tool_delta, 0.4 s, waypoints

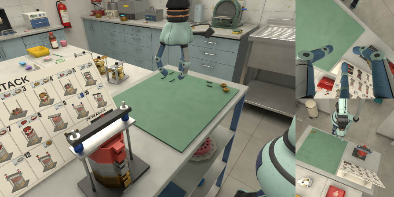R 75 241 534, -1 100 -1, -58 -2 -81, 50, tips 0 -39 147, 26 15 147, -26 15 147. Base. Camera 476, -3 53 84, 100 5 0

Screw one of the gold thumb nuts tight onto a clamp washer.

R515407531502500493481t500509498i493496498m507496498 B500500500
